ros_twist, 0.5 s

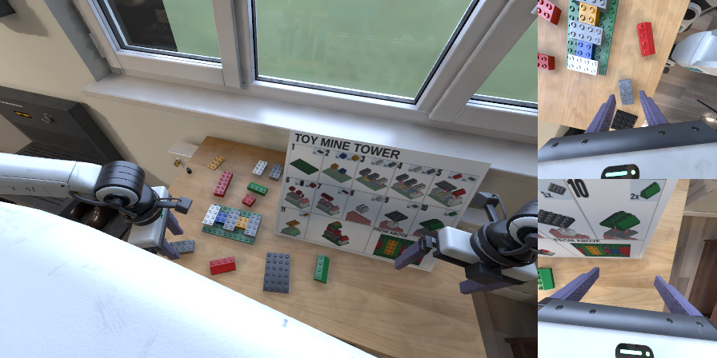R 398 -271 67, 0 0 -100, 0 -100 0, 128. L 243 333 48, 0 0 -100, -87 -49 0, 54. Base. Head 22 52. Camera 139 28 590, 57 23 -79, 38 -93 0

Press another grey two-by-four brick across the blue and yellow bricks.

right_twist: {linear: {x: 0.000, y: 0.000, z: 0.000}, angular: {x: 0.00, y: 0.00, z: 0.00}}
right_gripper: {position: 0.128}
left_twist: {linear: {x: 0.008, y: -0.009, z: -0.052}, angular: {x: 0.00, y: -0.01, z: 0.00}}
left_gripper: {position: 0.054}
cmd_vel: {linear: {x: 0.000, y: 0.000}, angular: {z: 0.000}}
head: {pan: 0.00, tilt: 0.00}
